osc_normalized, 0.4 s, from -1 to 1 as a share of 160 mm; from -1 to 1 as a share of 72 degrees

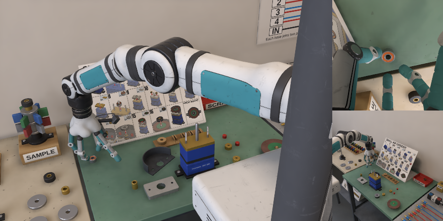R 713 331 41, 1 0 -100, -32 95 0, 40, tips 0 -28 147, 113 -37 129, 16 23 146, -16 22 146, -113 -36 129. Base. Camera -272 417 775, 80 -29 -53, -37 -93 -5

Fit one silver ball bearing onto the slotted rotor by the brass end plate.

[-0.006, -0.010, -0.139, -0.001, 0.002, 0.000, 0.49, 0.000, 0.000, 0.000, 0.000, 0.000, 0.000, 0.000, 0.000, 0.000, 0.000, 0.000, 0.000, 0.000, 0.000, 0.000, 0.000, 0.000, 0.000]
